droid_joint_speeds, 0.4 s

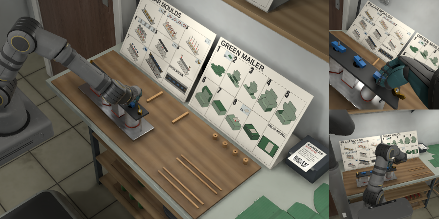R joints 45 24 -6 108 61 51 -89, 426 -230 132, 5 28 -96, 100 4 7, 8, tips 14 29 104, 20 50 105, 6 49 105. Torso joints 577. Base. Camera -308 -1236 1349, 47 52 -71, 75 -66 1

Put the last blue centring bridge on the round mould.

[0.00, 0.03, 0.01, 0.00, 0.02, -0.02, -0.03, 1.00, 0.000, 0.000, 0.000, 0.000, 0.000, 0.000, 0.000, 0.000, 0.000, 0.000, 0.000, 0.000, 0.000]
